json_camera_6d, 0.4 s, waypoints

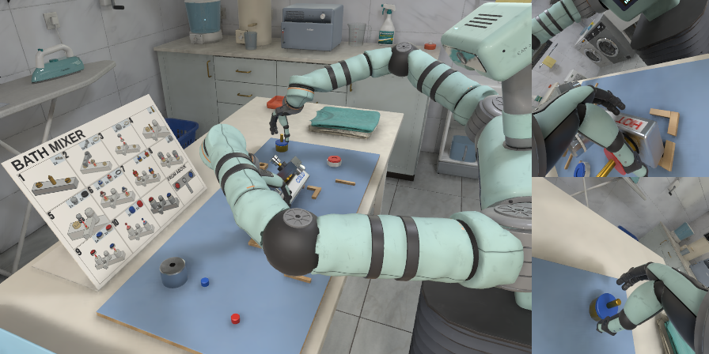R 47 -137 1283, 3 87 50, -50 -42 76, 61, tips 12 2 105, 20 76 106, 6 76 105. L 13 75 878, 3 87 50, -86 28 -42, 76, tips 7 17 99, 20 -72 105, 5 -72 105. Base. Camera 587, -3 -87 -50
{"right": {"position": [0.047, -0.137, 1.283], "rotation": [-0.866, 0.273, -0.420, -0.500, -0.419, 0.758], "gripper": 0.061, "thumb": [0.012, 0.002, 0.105], "index": [0.020, 0.076, 0.106], "middle": [0.006, 0.076, 0.105]}, "left": {"position": [0.013, 0.075, 0.878], "rotation": [0.506, 0.416, -0.756, -0.862, 0.277, -0.425], "gripper": 0.076, "thumb": [0.007, 0.017, 0.099], "index": [0.020, -0.072, 0.105], "middle": [0.005, -0.072, 0.105]}, "base": [0.000, 0.000, 0.000]}

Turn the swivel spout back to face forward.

{"right": {"position": [0.051, -0.139, 1.282], "rotation": [-0.866, 0.269, -0.422, -0.500, -0.420, 0.757], "gripper": 0.061, "thumb": [0.012, 0.003, 0.105], "index": [0.020, 0.076, 0.106], "middle": [0.006, 0.076, 0.105]}, "left": {"position": [0.018, 0.071, 0.878], "rotation": [0.508, 0.416, -0.755, -0.861, 0.274, -0.428], "gripper": 0.052, "thumb": [0.013, -0.007, 0.105], "index": [0.020, -0.072, 0.105], "middle": [0.005, -0.072, 0.105]}, "base": [0.000, 0.000, -0.001]}
